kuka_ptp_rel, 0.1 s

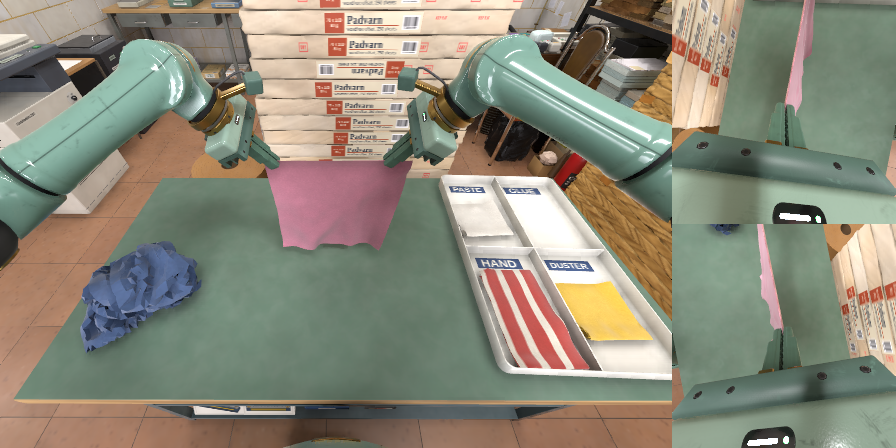R joints 82 37 -68 90 112 -84 -21, 561 -105 1151, 26 50 -82, 95 0 30, 2. L joints 74 37 -58 91 110 -92 -21, 562 124 1146, 26 -50 -83, -95 1 -31, 2. Torso joints 420. Base. Head 0 48. Camera 120 0 1456, 67 0 -74, 0 -100 0

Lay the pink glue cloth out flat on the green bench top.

R: PTP_REL {A1 -1.17, A2 0.48, A3 0.07, A4 0.96, A5 -1.22, A6 1.14, A7 -0.56}
R: GRIP(0.2)
L: PTP_REL {A1 -1.32, A2 0.55, A3 0.16, A4 1.20, A5 -1.46, A6 1.24, A7 -0.51}
L: GRIP(0.2)
